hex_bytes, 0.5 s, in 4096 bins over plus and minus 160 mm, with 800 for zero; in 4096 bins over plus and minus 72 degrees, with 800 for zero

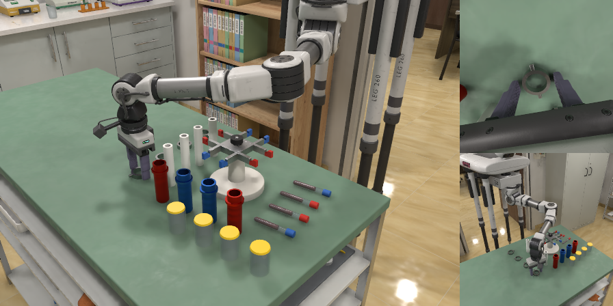R -239 592 945, 0 100 0, -63 0 78, 56. Base. Camera 608, 0 50 87, 100 0 0

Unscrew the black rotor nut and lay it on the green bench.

7DB8126E880080082B8BB800800800
